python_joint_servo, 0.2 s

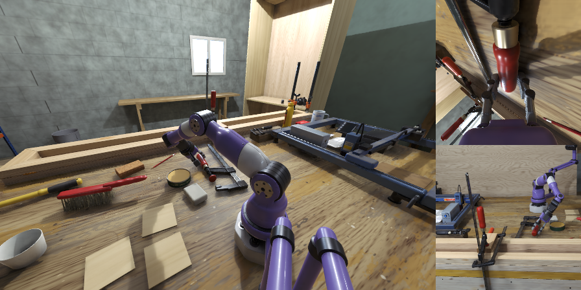R joints 21 59 68 53 35 -17, 325 -315 28, -19 -62 -76, 61 53 -59, 33. Camera 28 312 438, 27 -86 -43, -95 -30 0
arm.servo_j([0.369, 1.031, 1.190, 0.922, 0.615, -0.303])
arm.gripper.move(0.033)

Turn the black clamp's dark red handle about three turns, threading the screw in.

arm.servo_j([0.331, 1.110, 1.100, 1.032, 0.615, -0.371])
arm.gripper.move(0.023)
